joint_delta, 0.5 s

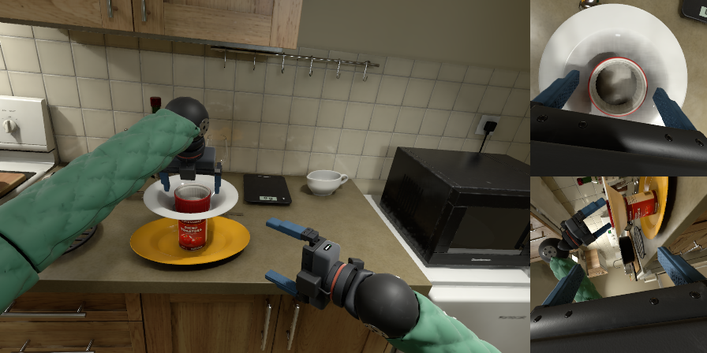R joints 47 15 -56 110 14 -41 124, 789 223 172, 67 73 -10, -6 -8 -99, 110. L joints 79 45 -65 77 67 -84 28, 1010 403 181, 39 0 -92, 0 -100 0, 110. Torso joints 687. Camera 350 313 538, 89 -12 -43, -8 -99 10

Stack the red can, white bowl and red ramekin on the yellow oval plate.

R500500500500500500500501 L527501515499510463491500
